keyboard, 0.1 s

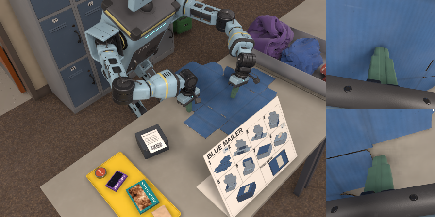R 22 1176 1124, 0 100 0, -74 0 -67, 0. L 254 1172 1201, -27 94 -18, -70 -32 -64, 0. Base. Camera 1188, -7 72 70, 100 9 0

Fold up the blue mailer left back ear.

R> d1 w1
